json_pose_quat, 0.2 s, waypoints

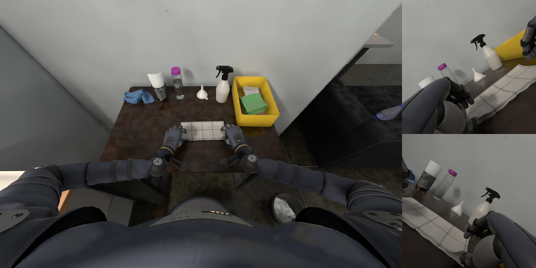R 492 -118 718, 58 23 -79, 77 15 61, 23, tips 15 27 124, 21 66 125, 4 66 125, -13 67 122, -28 68 109. L 479 90 718, 58 -23 -78, -78 15 -61, 23, tips 15 -28 124, 21 -66 126, 4 -66 126, -13 -67 122, -28 -68 109. Base. Head 0 57. Camera 120 0 1300, 54 0 -84, 0 -100 0
{"right": {"position": [0.492, -0.118, 0.718], "rotation": [0.165, 0.586, 0.741, 0.283], "gripper": 0.023, "thumb": [0.015, 0.027, 0.124], "index": [0.021, 0.066, 0.125], "middle": [0.004, 0.066, 0.125], "ring": [-0.013, 0.067, 0.122], "little": [-0.028, 0.068, 0.109]}, "left": {"position": [0.479, 0.090, 0.718], "rotation": [0.165, -0.587, 0.740, -0.283], "gripper": 0.023, "thumb": [0.015, -0.028, 0.124], "index": [0.021, -0.066, 0.126], "middle": [0.004, -0.066, 0.126], "ring": [-0.013, -0.067, 0.122], "little": [-0.028, -0.068, 0.109]}, "base": [0.000, 0.000, 0.000], "head": [0.002, 1.001]}

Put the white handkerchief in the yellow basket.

{"right": {"position": [0.482, -0.118, 0.724], "rotation": [0.163, 0.588, 0.741, 0.282], "gripper": 0.024, "little": [-0.028, 0.069, 0.109]}, "left": {"position": [0.470, 0.091, 0.723], "rotation": [0.164, -0.587, 0.741, -0.282], "gripper": 0.024, "index": [0.021, -0.067, 0.126], "middle": [0.004, -0.065, 0.126], "little": [-0.028, -0.069, 0.109]}, "base": [0.000, 0.000, 0.001]}
